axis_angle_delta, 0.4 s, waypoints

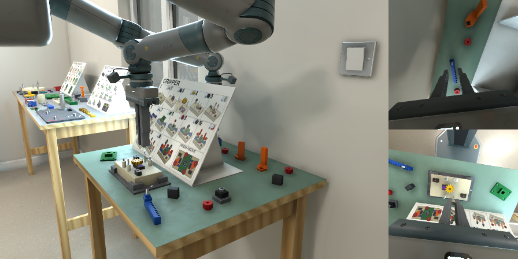R 363 -1 103, 0 0 -100, 0 100 0, 11. L 712 109 67, 0 -1 -100, -92 -39 0, 30. Base. Camera -1 -801 367, 55 80 -25, 83 -56 0

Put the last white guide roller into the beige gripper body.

right position: 0.0 -0.1 -0.4; rotation: 0.97 -0.01 0.23 0.2; gripper: 0.7
left position: 0.0 0.0 0.0
base: 0.0 0.0 0.0
